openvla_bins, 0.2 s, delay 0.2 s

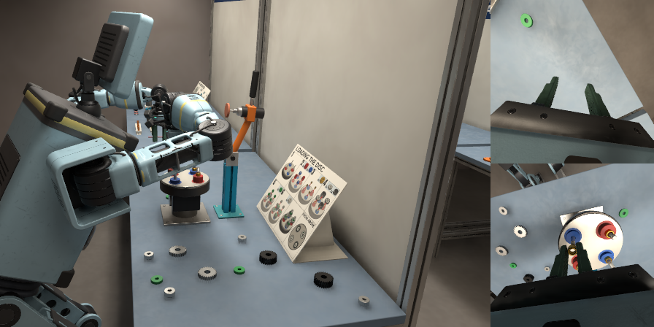R -248 -8 1498, -5 95 32, -27 -32 91, 17. L -371 -99 1862, -6 94 32, -79 -24 56, 52. Base. Camera 719, 6 -95 -32

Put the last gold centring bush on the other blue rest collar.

128 131 129 128 128 128 0 128 128 128 128 128 128 120 128 128 128
